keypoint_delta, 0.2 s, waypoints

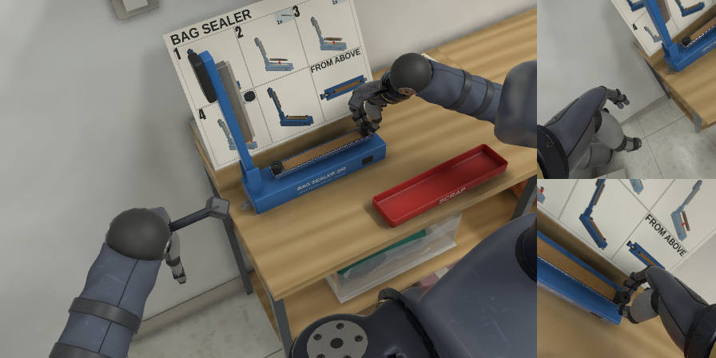R 131 720 776, 1 100 0, -43 0 90, 20, tips 15 30 124, 23 66 125, 6 65 125, -10 40 65, -21 39 59. L -236 626 409, 0 100 0, 41 0 -91, 70, tips 15 -4 125, 24 -89 126, 6 -89 125, -10 -40 66, -22 -39 60. Base. Camera 810, -9 74 66, 99 12 0

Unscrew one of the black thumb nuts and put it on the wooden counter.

R501500500502500521498500478t501509498i499494499m500496499r500500497l501500498 L500500500502500496498500504t500500500i500500500m500500500r500500501l501500500 B500500500
